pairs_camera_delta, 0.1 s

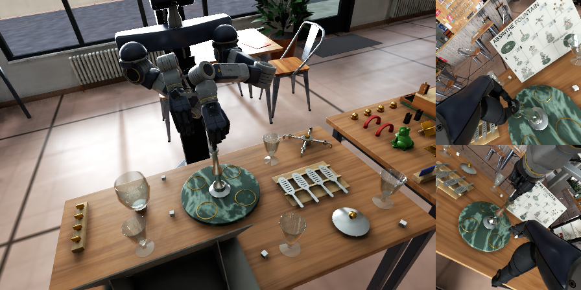R -116 -81 1015, 10 79 61, 30 56 -77, 96, tips 15 -12 123, 21 106 124, 4 106 125, -13 107 122, -28 104 102. L -14 0 875, 8 81 57, -31 -53 79, 0, tips 16 -37 124, 16 -57 126, 7 -46 63, -10 -43 56, -22 -42 50. Base. Camera 765, -10 -79 -61

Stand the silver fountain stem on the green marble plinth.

R: position x=+0 y=+0 z=+0 rotation rx=+0.0 ry=+0.0 rz=-0.1 | L: position x=+0 y=-1 z=-1 rotation rx=+0.3 ry=+0.0 rz=+0.0 grip=+1 thumb thumb_x=+3 thumb_y=-33 thumb_z=-17 index index_x=+7 index_y=+36 index_z=-21 middle middle_x=+0 middle_y=+0 middle_z=+0 ring ring_x=+0 ring_y=+1 ring_z=+0 little little_x=+0 little_y=+0 little_z=+0 | base forward=+0 left=+0 turn_left=+0.0
